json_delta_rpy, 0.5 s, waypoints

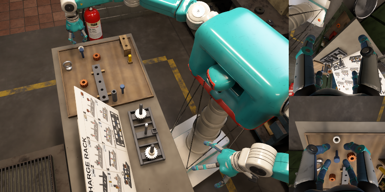R 482 -647 110, -1 0 -100, -51 86 0, 50, tips 0 -31 123, 32 0 123, 0 32 123, -32 0 123. L 351 230 189, 18 -36 -92, 33 90 -28, 126, tips 0 73 123, 73 0 123, 0 -73 123, -73 0 123. Camera 699 290 1005, -31 -43 -85, -85 53 3

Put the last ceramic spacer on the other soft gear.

{"right": {"position": {"x": 2.0, "y": 1.4, "z": -85.0}, "rotation": {"roll": 0.1, "pitch": -0.6, "yaw": 0.0}, "index": {"index_x": -0.1, "index_y": 0.0, "index_z": 0.1}, "middle": {"middle_x": 0.0, "middle_y": -0.1, "middle_z": 0.1}, "ring": {"ring_x": -0.3, "ring_y": 0.0, "ring_z": 0.1}}, "left": {"position": {"x": 0.2, "y": 0.2, "z": 0.0}}}
